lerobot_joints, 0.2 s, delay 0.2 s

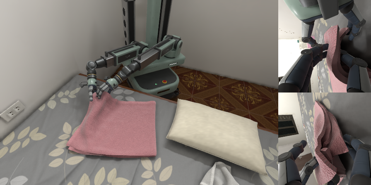R joints 68 96 48 54 -63 114, 433 -652 91, 86 -20 -47, -46 11 -88, 95, tips 0 -57 145, 12 55 147, -12 56 146. L joints -61 94 221 23 -22 -24, 436 -612 126, 33 -90 -29, -10 27 -96, 10, tips 0 32 145, 12 6 143, -12 6 144. Torso joints 83. Camera 1068 -612 775, -63 28 -73, 39 92 1
{"right_j1.pos": 68.2, "right_j2.pos": 95.9, "right_j3.pos": 48.3, "right_j4.pos": 54.5, "right_j5.pos": -63.0, "right_j6.pos": 113.7, "right_grip.pos": 75, "right_thumb_x.pos": 0.0, "right_thumb_y.pos": -56.5, "right_thumb_z.pos": 145.5, "right_index_x.pos": 11.5, "right_index_y.pos": 55.4, "right_index_z.pos": 146.6, "right_middle_x.pos": -11.5, "right_middle_y.pos": 55.8, "right_middle_z.pos": 146.4, "left_j1.pos": -61.3, "left_j2.pos": 93.6, "left_j3.pos": 221.1, "left_j4.pos": 23.0, "left_j5.pos": -22.1, "left_j6.pos": -24.0, "left_grip.pos": 8, "left_thumb_x.pos": 0.0, "left_thumb_y.pos": 32.4, "left_thumb_z.pos": 144.5, "left_index_x.pos": 11.5, "left_index_y.pos": 6.0, "left_index_z.pos": 143.4, "left_middle_x.pos": -11.5, "left_middle_y.pos": 5.6, "left_middle_z.pos": 143.7, "t1.pos": 82.9}

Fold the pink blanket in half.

{"right_j1.pos": 68.3, "right_j2.pos": 98.0, "right_j3.pos": 43.9, "right_j4.pos": 55.0, "right_j5.pos": -63.7, "right_j6.pos": 114.9, "right_grip.pos": 69, "right_thumb_x.pos": 0.0, "right_thumb_y.pos": -51.6, "right_thumb_z.pos": 145.5, "right_index_x.pos": 11.5, "right_index_y.pos": 51.4, "right_index_z.pos": 146.6, "right_middle_x.pos": -11.5, "right_middle_y.pos": 50.0, "right_middle_z.pos": 146.4, "left_j1.pos": -61.3, "left_j2.pos": 93.6, "left_j3.pos": 221.0, "left_j4.pos": 22.8, "left_j5.pos": -22.2, "left_j6.pos": -23.9, "left_grip.pos": 0, "left_thumb_x.pos": 0.0, "left_thumb_y.pos": 6.4, "left_thumb_z.pos": 135.5, "left_index_x.pos": 11.5, "left_index_y.pos": 20.5, "left_index_z.pos": 134.8, "left_middle_x.pos": -11.5, "left_middle_y.pos": 20.9, "left_middle_z.pos": 134.6, "t1.pos": 82.9}
